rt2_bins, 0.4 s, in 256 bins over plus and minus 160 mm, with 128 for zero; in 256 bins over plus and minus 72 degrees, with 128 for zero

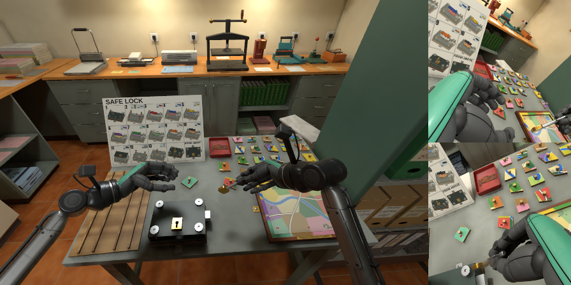R 439 -78 992, 4 79 -62, 86 -34 -38, 0, tips 14 42 124, 22 52 126, 4 53 125, -12 47 122, -28 49 109. L 440 119 995, 1 -95 -31, -100 0 -2, 35, tips 15 -22 124, 21 -72 126, 4 -72 126, -12 -72 122, -28 -74 110. Base. Head 0 36. Camera 109 0 1395, 78 0 -63, 0 -100 0

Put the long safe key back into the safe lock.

0 128 126 131 140 128 128 255 129 128 128 128 128 128 128 128 128 128 128 128 128 128 128 129 104 124 118 127 128 166 128 127 128 128 128 128 128 129 128 128 128 128 128 128 128 128 128 128 128 128
